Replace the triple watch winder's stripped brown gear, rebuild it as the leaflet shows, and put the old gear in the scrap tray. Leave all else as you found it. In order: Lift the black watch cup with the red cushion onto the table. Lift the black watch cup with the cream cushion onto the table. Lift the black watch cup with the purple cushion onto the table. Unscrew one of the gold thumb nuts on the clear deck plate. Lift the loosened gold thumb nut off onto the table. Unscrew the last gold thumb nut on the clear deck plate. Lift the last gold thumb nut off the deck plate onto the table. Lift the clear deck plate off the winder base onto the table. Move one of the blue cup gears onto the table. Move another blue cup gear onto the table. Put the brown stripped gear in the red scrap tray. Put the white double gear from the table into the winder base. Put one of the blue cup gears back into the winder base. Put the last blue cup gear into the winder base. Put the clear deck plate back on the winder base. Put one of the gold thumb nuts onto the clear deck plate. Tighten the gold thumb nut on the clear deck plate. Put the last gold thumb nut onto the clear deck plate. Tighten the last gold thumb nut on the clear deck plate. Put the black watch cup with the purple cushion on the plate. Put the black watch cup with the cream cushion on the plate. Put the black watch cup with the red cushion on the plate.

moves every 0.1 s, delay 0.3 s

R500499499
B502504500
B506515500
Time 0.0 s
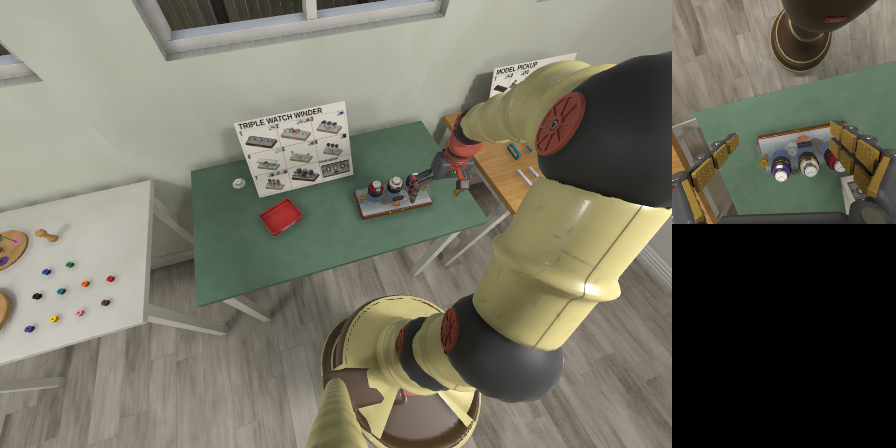C562 R582666362504600498401504490132e559535281

B511530500
B515543500
B519553501
B521558501
B522557501
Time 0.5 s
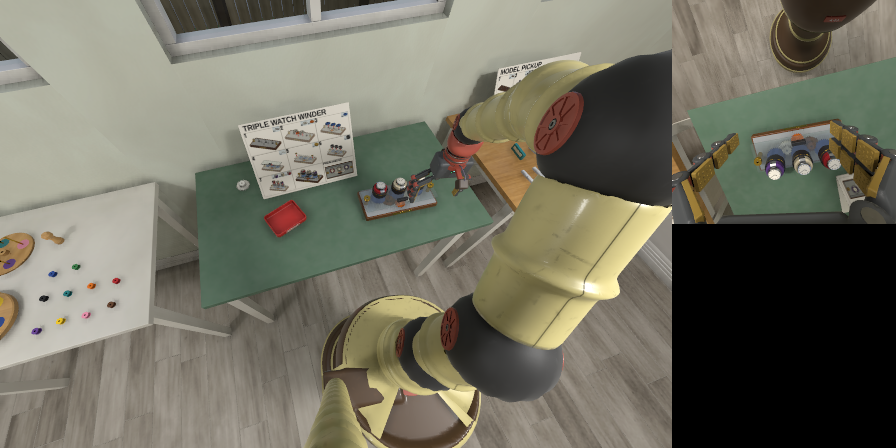C562 R580667363503600498401503490132e558535282

B520552500
B516542500
R503498498 B510529500
hold
hold
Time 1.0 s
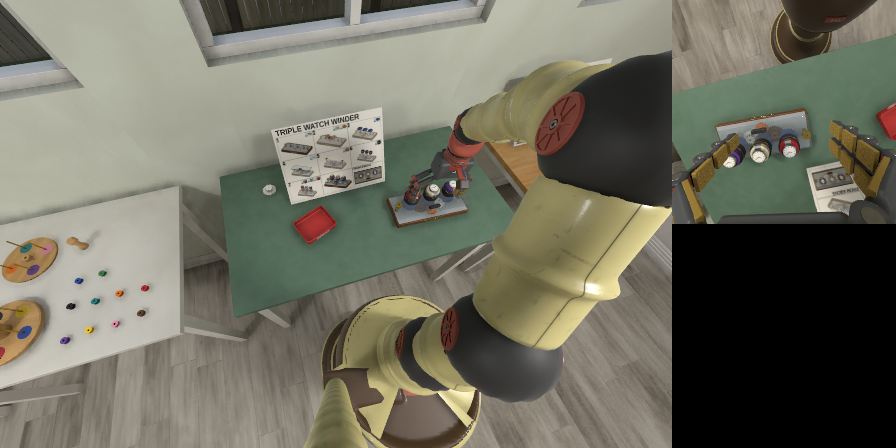C562 R583666362504600498401504490132e562535281

hold
hold
hold
hold
hold
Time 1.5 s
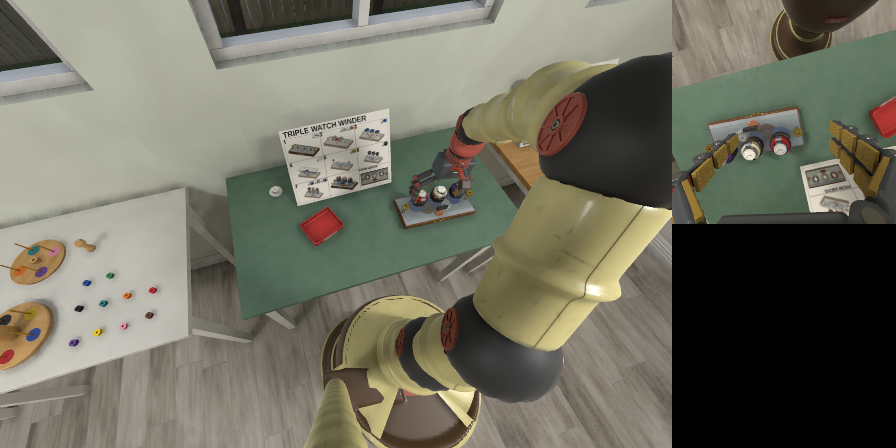C562 R582666362504600498401504490132e558535282

hold
hold
R496498501501500500500
R491496505503499501500
R482494509506498501500
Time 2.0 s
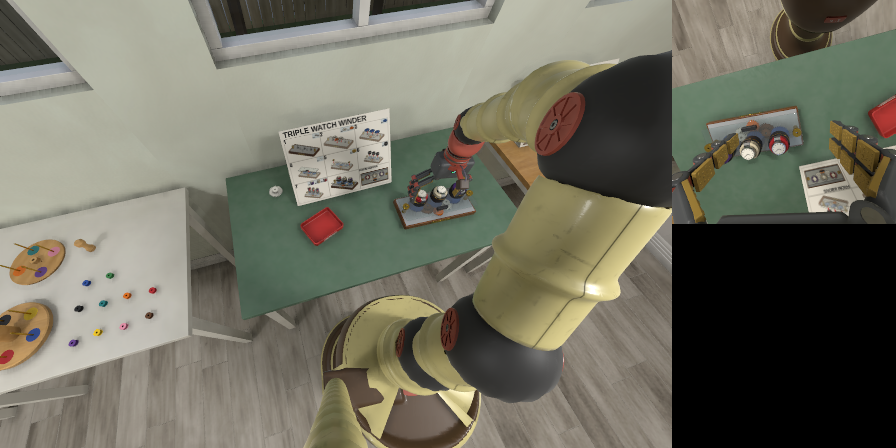C562 R582666362504600498401504490132e559535282

R475493512508498502500
R468492516511498502500
R464491521513497503500
R462491522515496503500
R462491522515496503500
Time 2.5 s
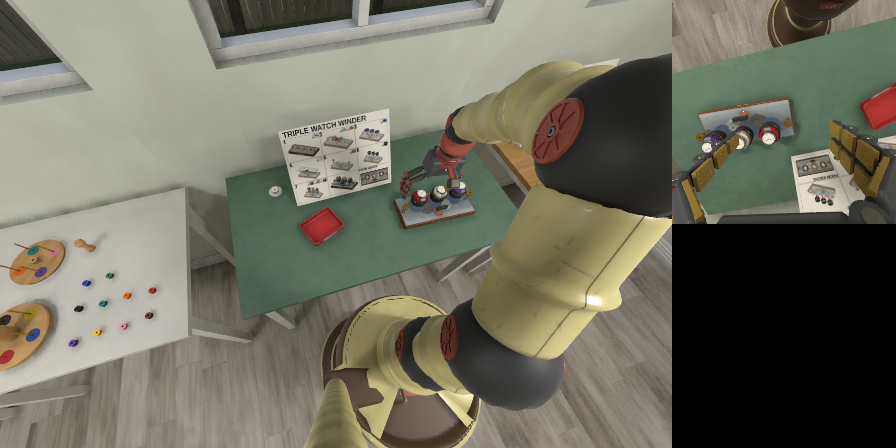C562 R574664366502600506401503488132e556534279

R461491521515496504500
R459491521515496504500
R459492520515496504500
R460492521515496504500
R460491521516496504500
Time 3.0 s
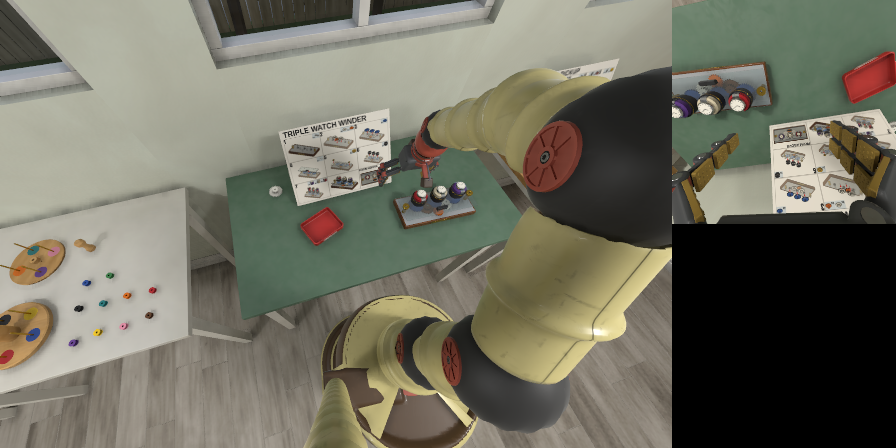C562 R556661377497595530402502483132e552533274

R460491521516496504500
R462491520515496504500
R464491519514496503500
R469492517512497503500
R473493514510497503500
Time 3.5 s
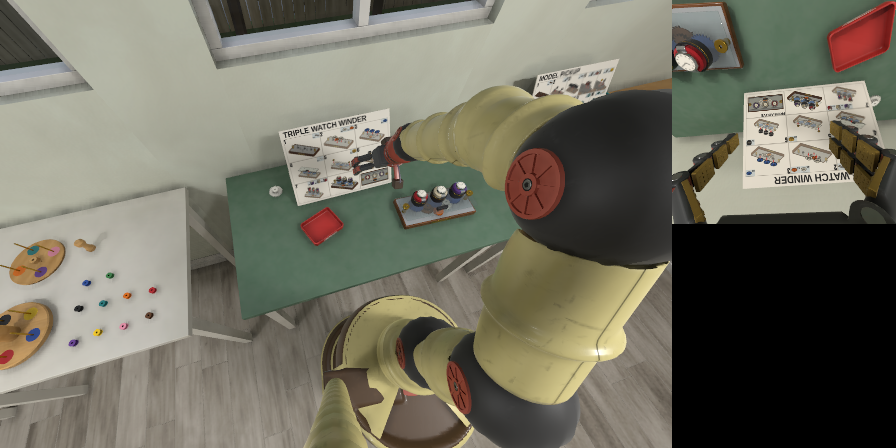C562 R535658388490585552403503477132e549534271

R479493511509498503500
R484493509507498502500
R489494506505498501500
R493496504504499501500
R497498501
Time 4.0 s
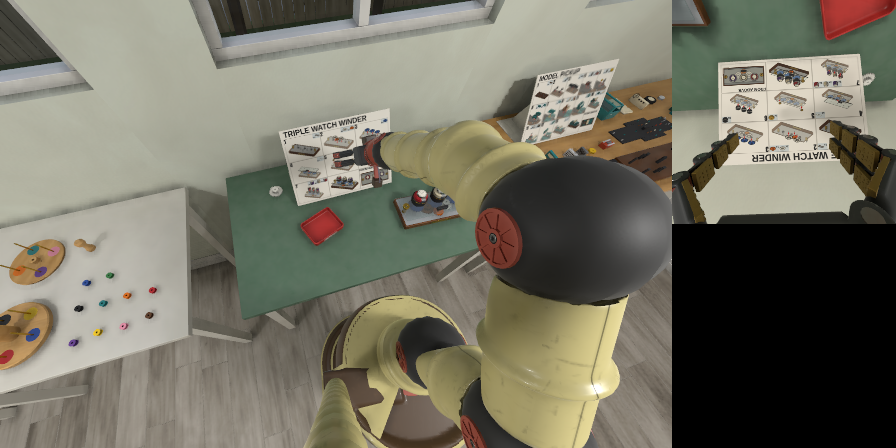C562 R522655395485574566404503474132e547544267

hold
hold
R501498499
hold
hold
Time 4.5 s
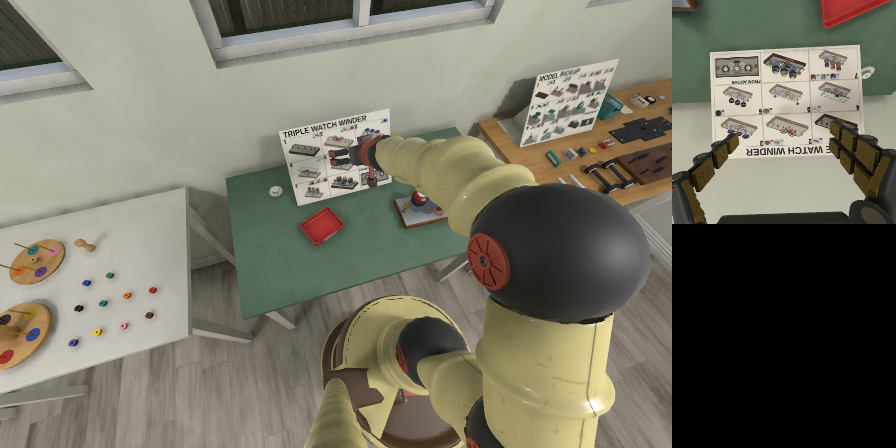C562 R519654397484571568404504473132e547549265

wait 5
R504499499499501501460
R507500498498503501460
R511501498497506502460
R514501497496509502500e499491509
R519504496494512503500e500498504
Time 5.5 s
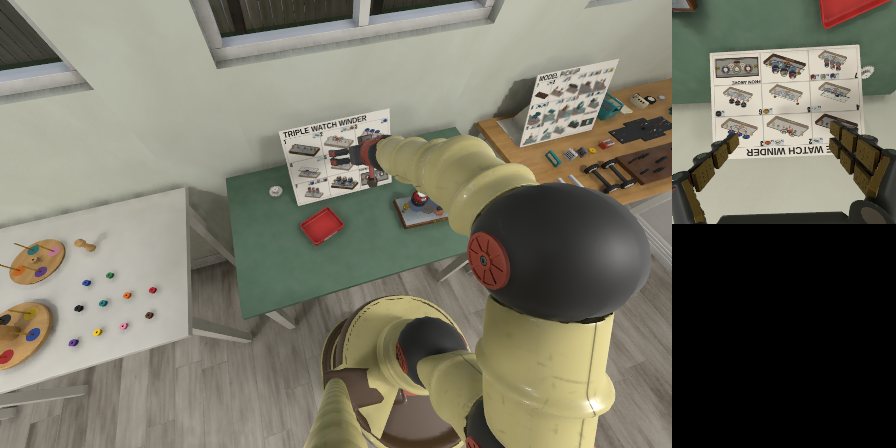C562 R519655397484571568404503474132e547549265

R523505495492515504460e501500504
R528507493491517505460
R530505494491518505466
R528507494491518505500
R526505495492517504500
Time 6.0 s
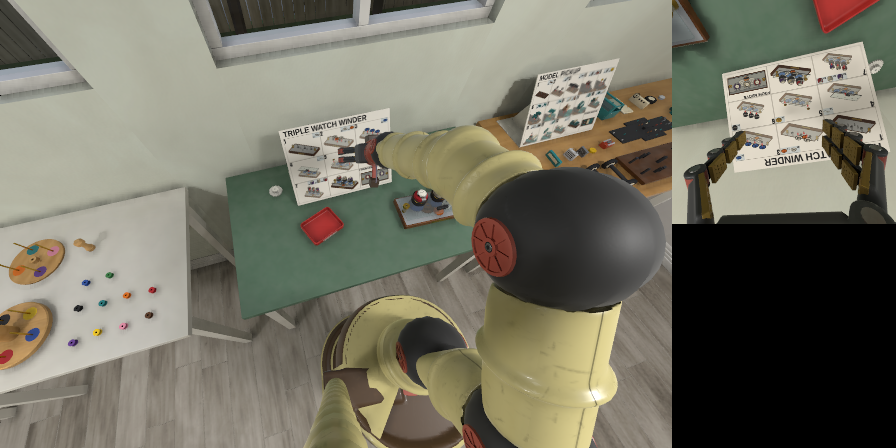C562 R526656395491577564401496490111e547546267

R525505494492516504500
R525504494492516504500
R526504494492516505500
R525505494492516504500
R525507493492516504500
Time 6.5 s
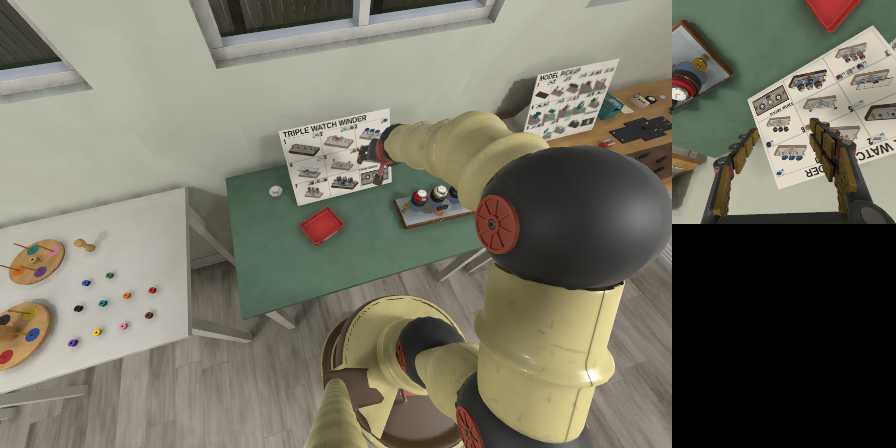C562 R539660392501585553403489520082e547544270

R525506493492516504500
R526504493492516505500
R526504493492516505500
R525504494492516504500
R524506494492515504500
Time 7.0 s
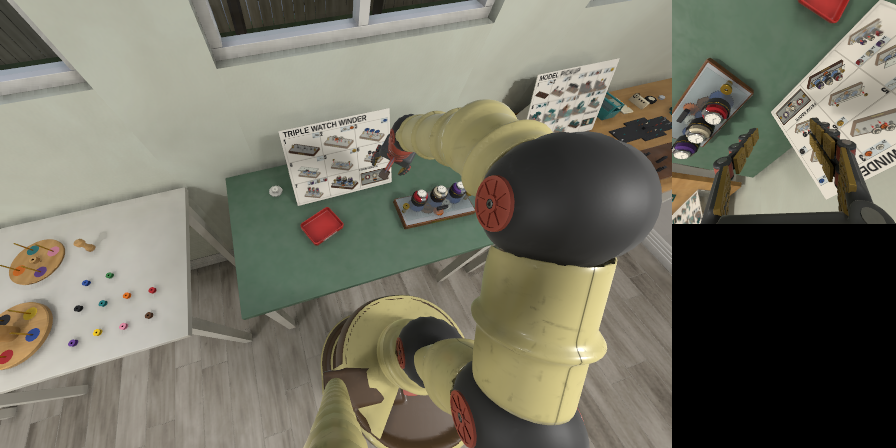C562 R551664390507592539413486548082e549544274

R523506494492515504500
R524505493492516504500
R525505492492516504500
R525505493492516504500
R524505493492516504500
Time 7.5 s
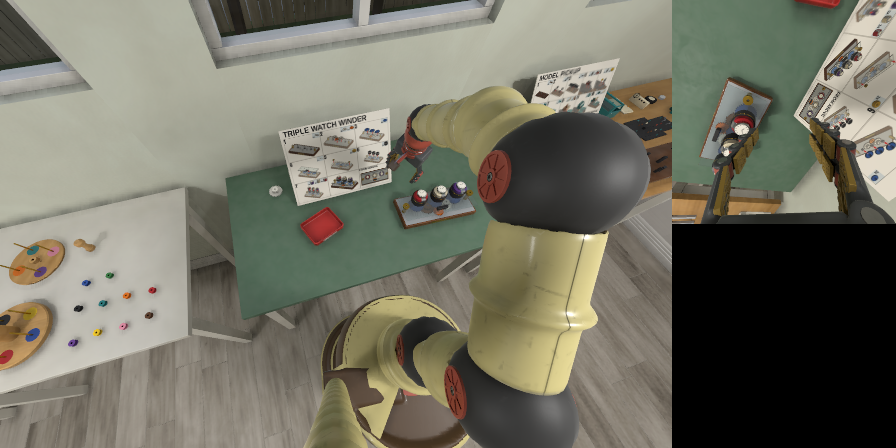C562 R563667387508597524431488571082e551545280

R523505494492515504500
R522506494492515504500
R522506494493514504500
R519504494493513504500
R517503494494511503500
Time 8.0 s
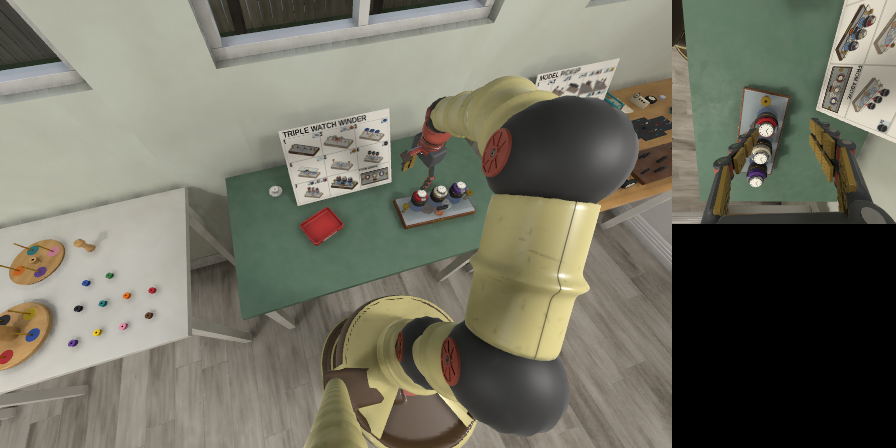C562 R575670384504600508453495588082e555547288

R513503495495509502500
R509502496497507501500
R506500497498505501500
R504498498
R502498498499501500500
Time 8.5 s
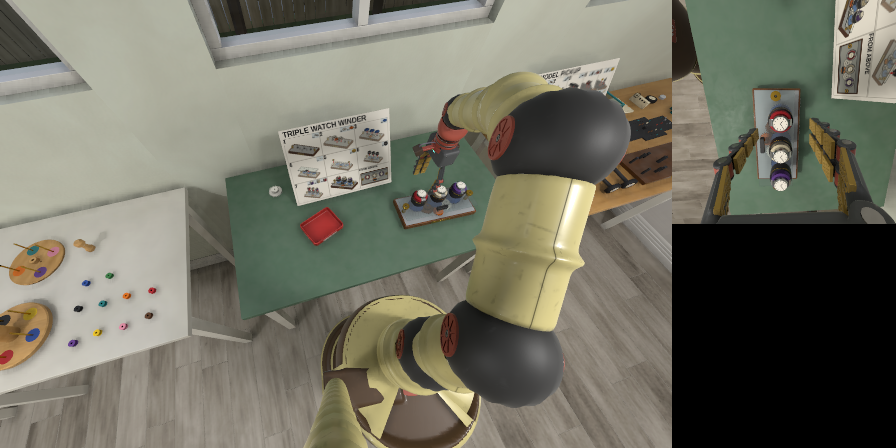C562 R583673381499600497472503596082e560550294

hold
hold
hold
hold
hold
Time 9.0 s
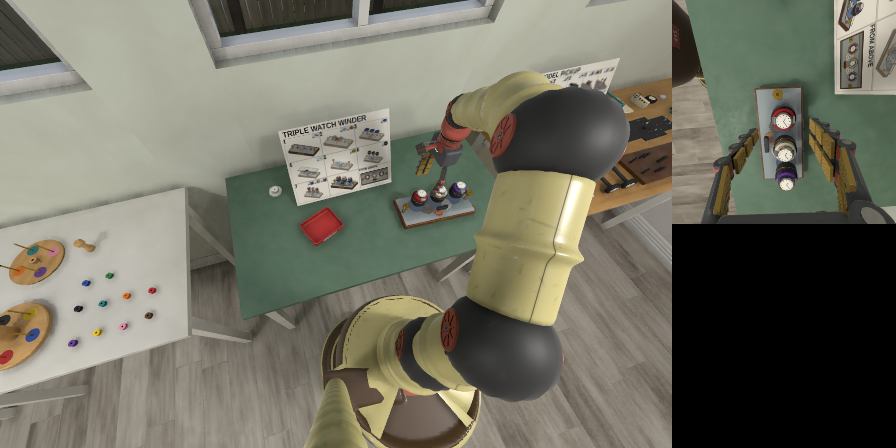C562 R585673381498600495476504597082e561550296

hold
R499497498
hold
hold
R500498499
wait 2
R500503498
R500509498
R500517499
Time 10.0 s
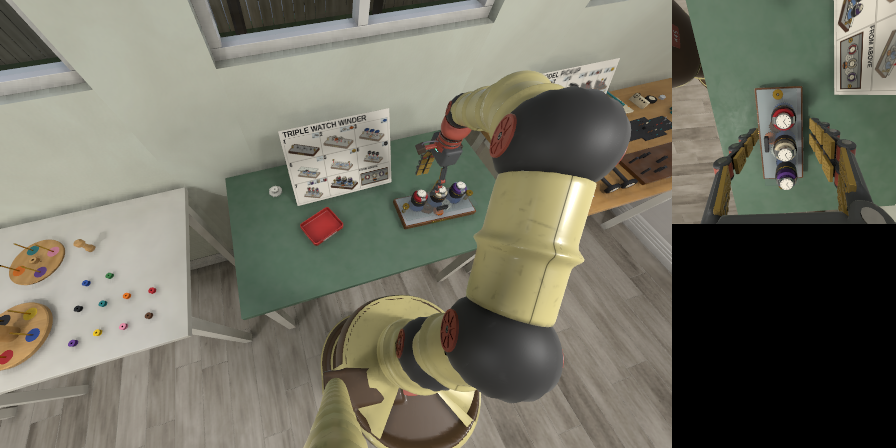C562 R584673381498600495476504597082e561550295

R500522501
R500526500501500500500
R500528498
R499527497
R499525497
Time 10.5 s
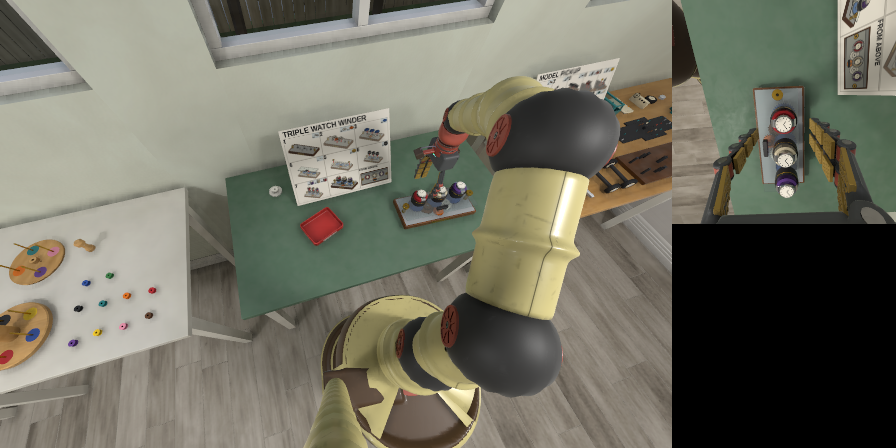C562 R585679381498600495476505597082e562553298

R499523498
R500521498
R501515500
R501509499
hold
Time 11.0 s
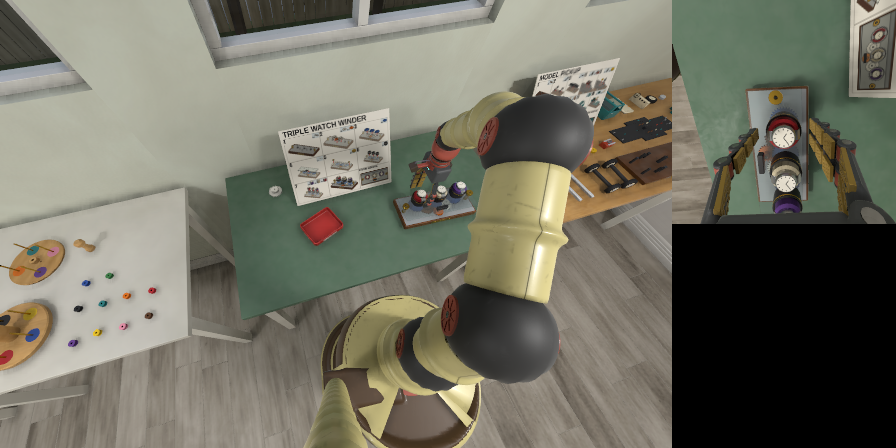C562 R584693380498600495476504597082e563558304

hold
R499498499
hold
hold
R500499499501500500470
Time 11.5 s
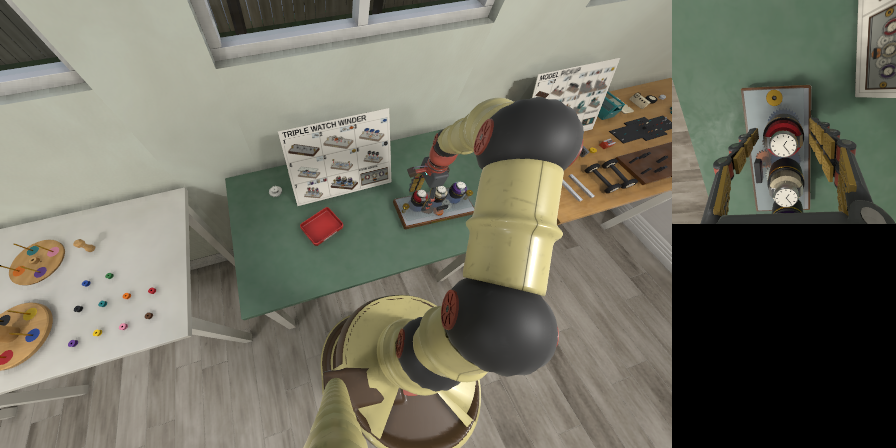C562 R585698380498600496476504597082e564560306

hold
hold
hold
Re501499509
hold
hold
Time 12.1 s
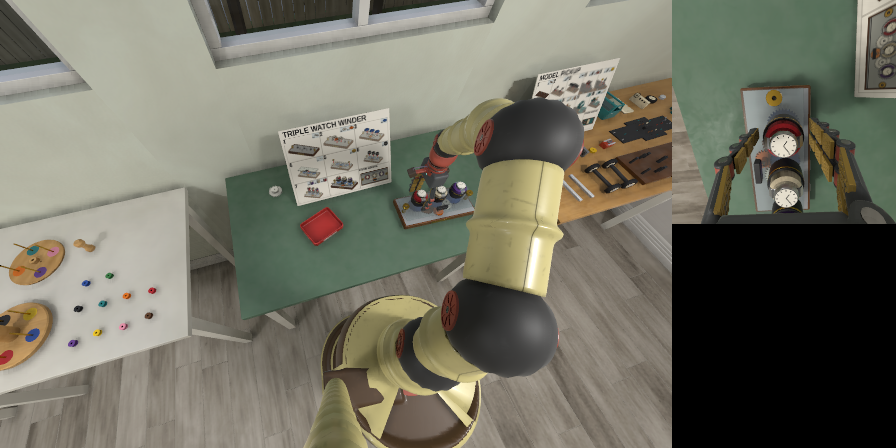C562 R585698380498600497476503597078e564560306

hold
R499498500500500500500
R499498500500500500493
R499498500500500500504
hold
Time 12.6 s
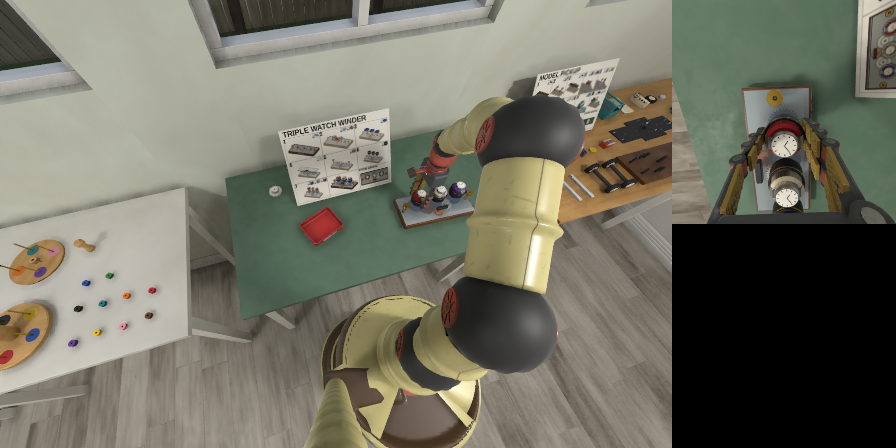C562 R585698380498600496476503597057e564560306

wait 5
R500496500
R500494500
R500491500
R500489499
R500491499
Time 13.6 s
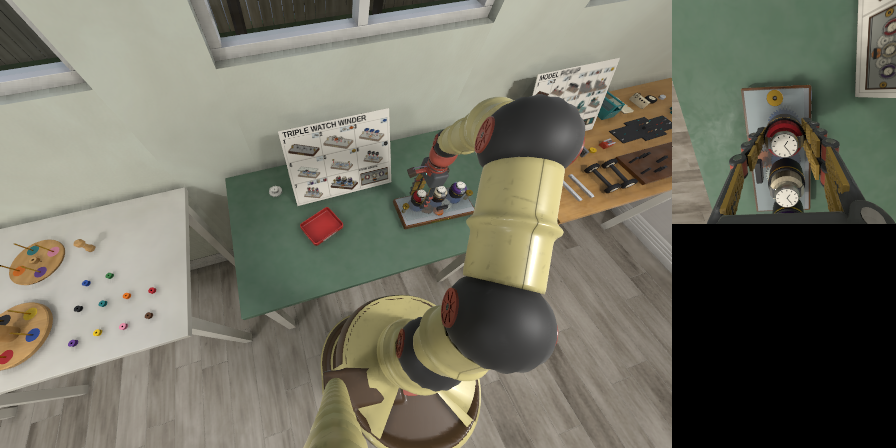C562 R585698380498600496476503597057e564560306

R499493499
R499492499
R499492499
R499492499
R499492498
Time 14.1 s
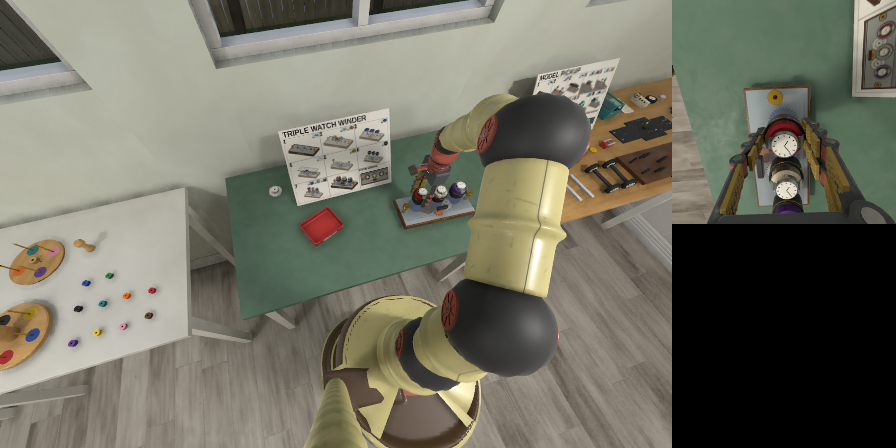C562 R585695380498600496476503597057e564558305

R499493499
R500494499
hold
hold
hold
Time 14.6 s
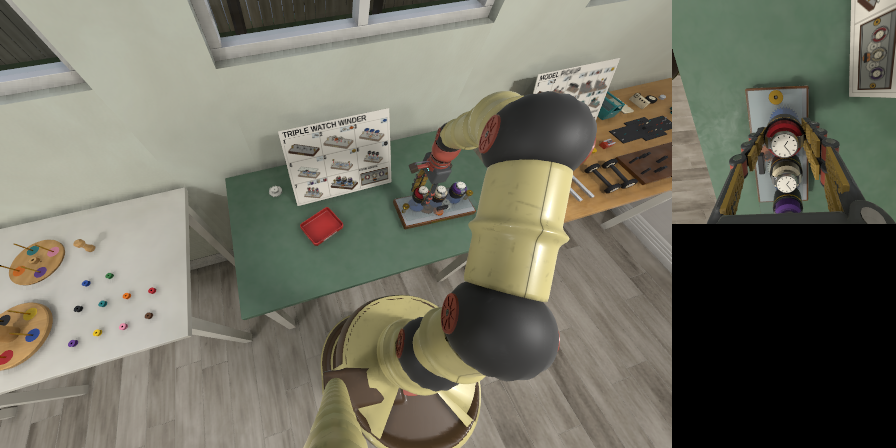C562 R585692380498600496476503597057e563557303

R499497502
R499495506
R498493515
R498493522
R498495530
R498497535
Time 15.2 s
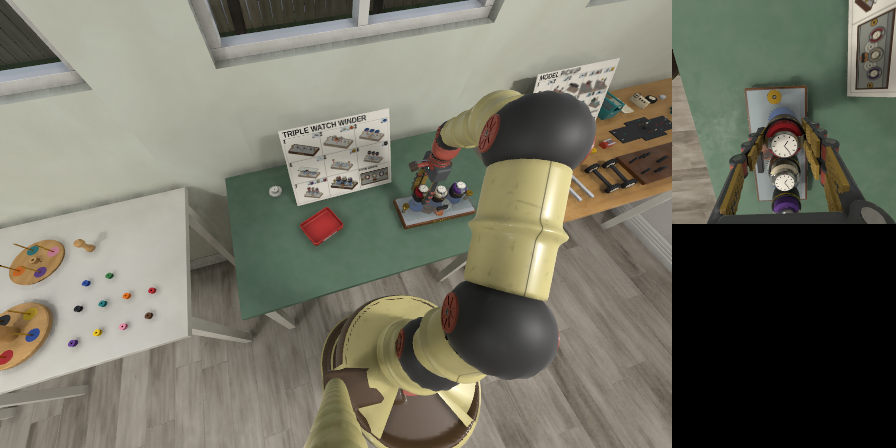C562 R584691381498600496476504597057e563557304

R498499537
R498499537
R499500536
R500502534
R500510525
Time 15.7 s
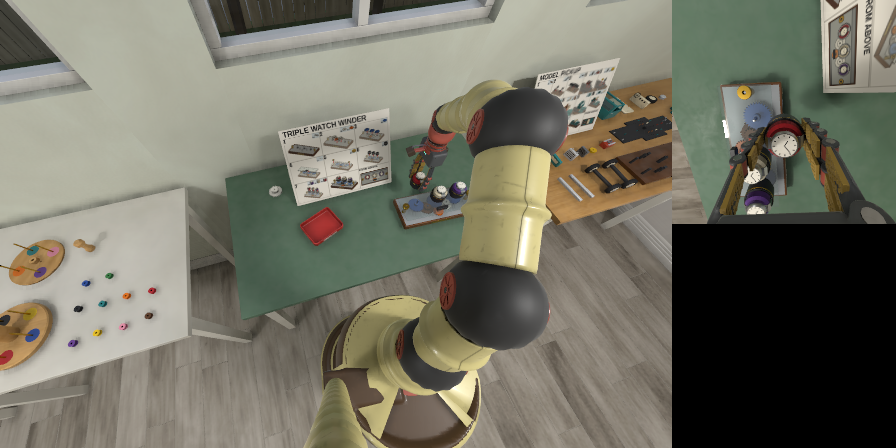C562 R584690397498600495476504597057e564562314

R499519516
R498526506
R498527501
R499524498
R500518499
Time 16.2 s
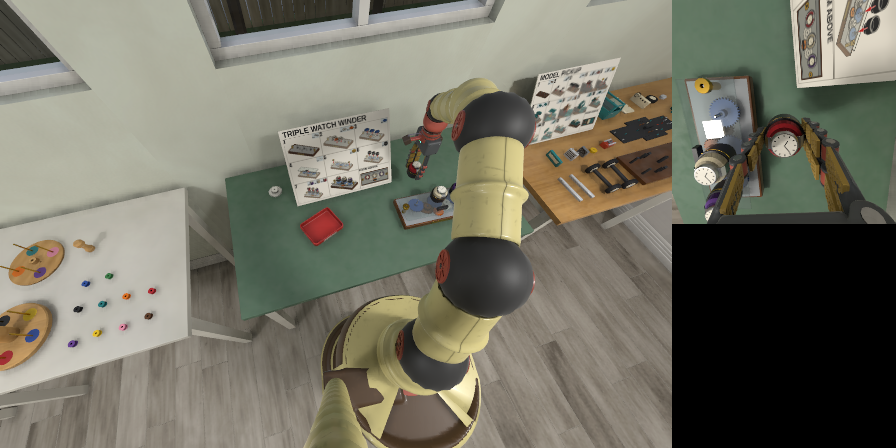C562 R584695411498600495476504597057e565572324

R500513499
R500507499
R499502499
hold
hold
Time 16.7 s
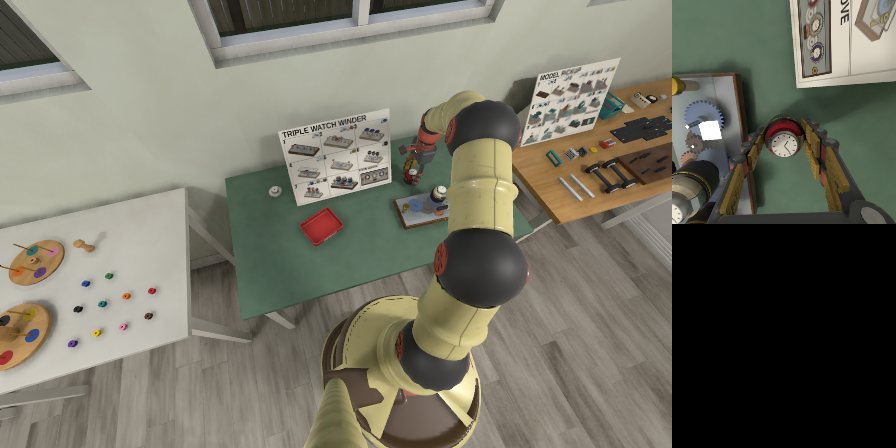C562 R583707412498600496476504597057e565578329

hold
hold
R500499499
R500500498
R500501498
R500501498
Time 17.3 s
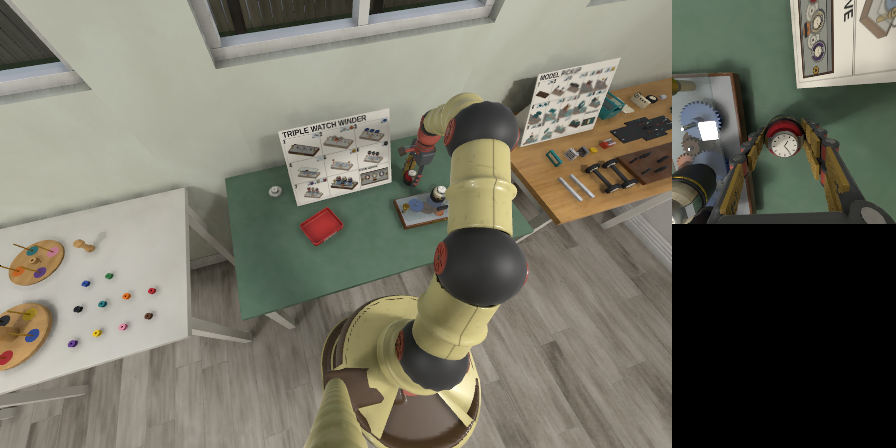C562 R583708412498600496476504597057e565579329

R500501499
R500501499
R500501499
R500501499
R500501499
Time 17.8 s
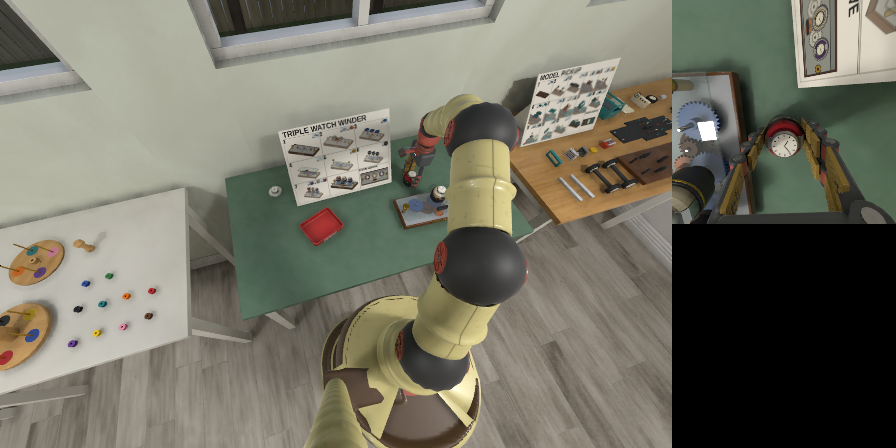C562 R583709412498600496476504597057e566579329

R500500499
R500499499
R500499499
R500500498
R500500499
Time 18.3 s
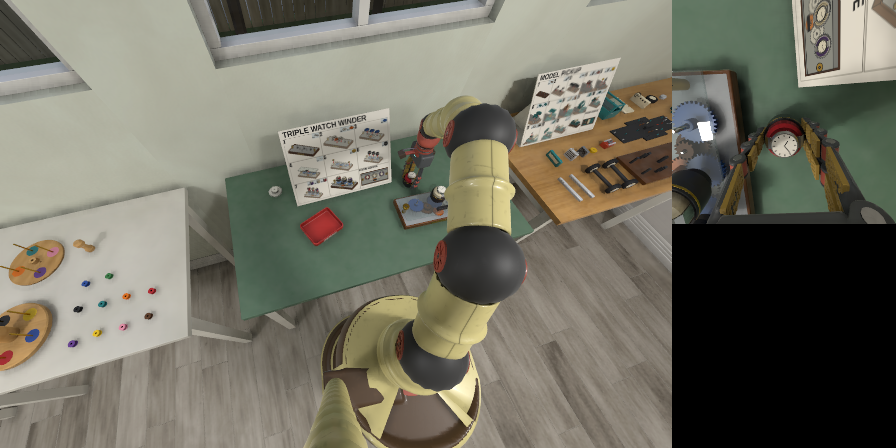C562 R584711412498600496476504597057e566580330

R500500499
R499500500
R499500499
R499500499
hold
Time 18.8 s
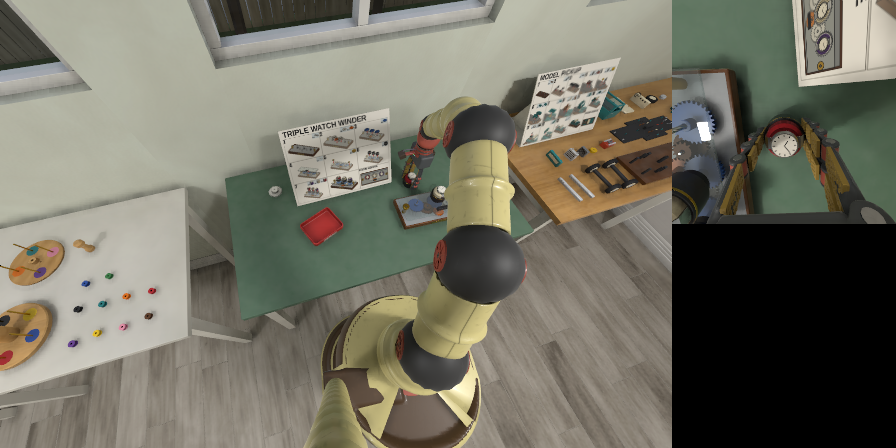C562 R584712412498600496476504597057e566581330

hold
R499500498500500500524
hold
hold
hold
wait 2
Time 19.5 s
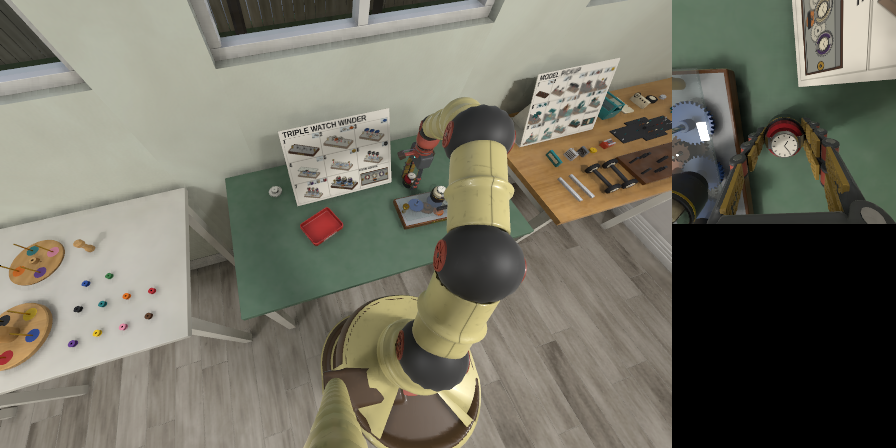C562 R584712412498600496476503597057e566581331

hold
hold
hold
hold
hold
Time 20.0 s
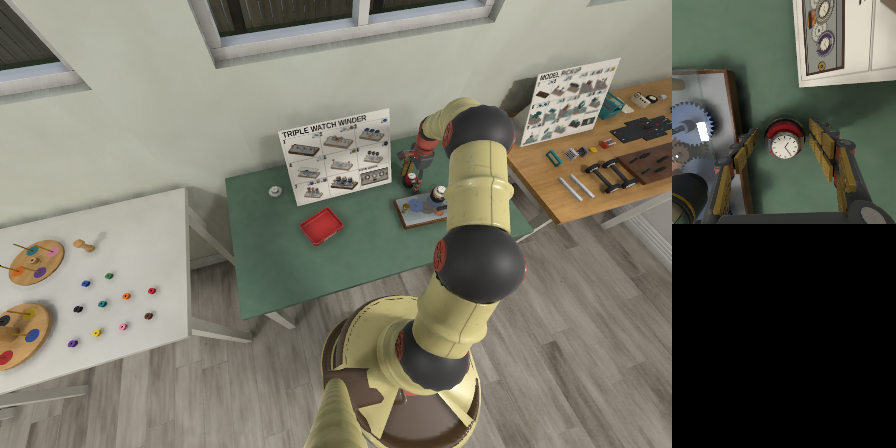C562 R584713412498600496476503597081e566581330

hold
R500493499
R499487499
R499478499
R498472498
R500464499499501499500
R500459500
R500456500
R500455499
